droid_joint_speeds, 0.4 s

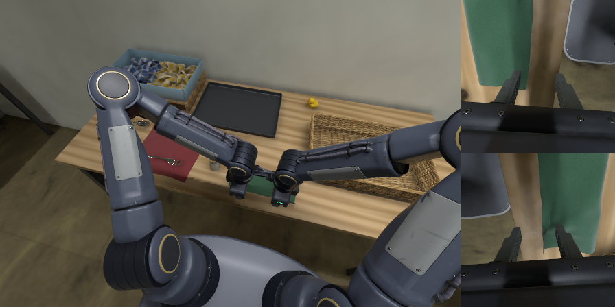R joints -12 39 19 124 -59 39 -10, 354 -60 61, 10 -1 -99, 99 -1 10, 50. L joints 17 53 55 126 -79 63 2, 347 65 62, 10 0 -99, -99 1 -10, 51. Torso joints 570. Base. Head 15 55. Camera 42 19 713, 55 15 -82, 26 -97 0

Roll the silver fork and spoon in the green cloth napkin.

[0.26, 0.03, 0.23, -0.45, 0.49, 0.44, -0.68, 0.41, 0.05, 0.03, 0.12, -0.48, 0.46, 0.28, -0.59, 0.41, -0.006, 0.000, 0.000, 0.000, 0.00, 0.00]
